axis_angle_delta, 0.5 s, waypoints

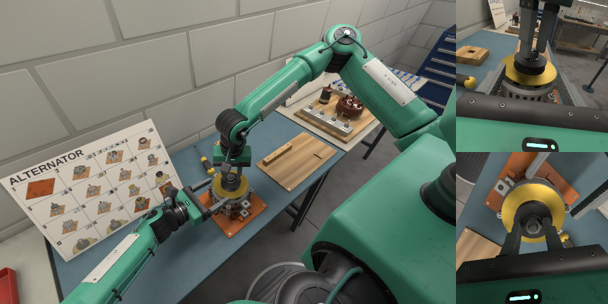R 456 105 149, -1 0 -100, 59 81 0, 36. L 450 169 127, 8 -99 -10, -100 -8 0, 84. Base. Camera 112 369 700, 57 -41 -71, -58 -82 1

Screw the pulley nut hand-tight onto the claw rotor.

right position: 0.1 0.1 0.1; rotation: 0.00 0.00 1.00 66.7
base: 0.0 0.0 0.0
